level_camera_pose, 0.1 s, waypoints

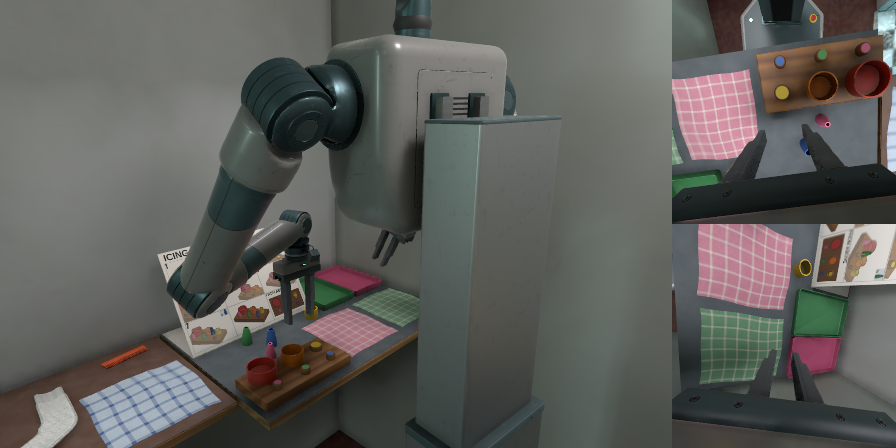R 135 490 1366, -31 90 31, -61 -44 66, 28. L -111 556 1108, 0 100 -1, -71 0 -71, 66. Base. Camera 658, 0 26 97, 100 2 0
R534623592469590531439456566028 L472639527500600499429500429066 B500500500

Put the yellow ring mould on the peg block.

R534623592469590531438456565028 L474639539500600500429500430063
